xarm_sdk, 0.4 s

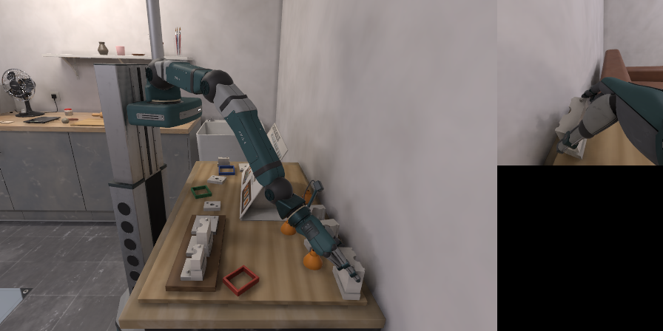R 748 -398 92, 74 16 -66, 21 -98 0, 67, tips 15 -9 124, 15 102 124, 6 44 74. Base. Camera 626 -952 528, -21 91 -36, 97 24 2
arm.set_servo_cartesian([748.4, -397.6, 91.9, -179.8, -49.0, 12.1])
arm.set_gripper_position(594)
arm.move_thumb(14.9, -9.1, 124.0)
arm.move_index(14.8, 102.2, 124.4)
arm.move_middle(6.2, 43.6, 73.9)
base.move(0.0, 0.0, 0.0)

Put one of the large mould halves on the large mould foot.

arm.set_servo_cartesian([748.6, -397.8, 90.3, -179.9, -49.0, 12.0])
arm.set_gripper_position(458)
arm.move_thumb(15.2, 2.8, 124.2)
arm.move_index(15.8, 95.1, 125.4)
arm.move_middle(6.2, 43.6, 74.0)
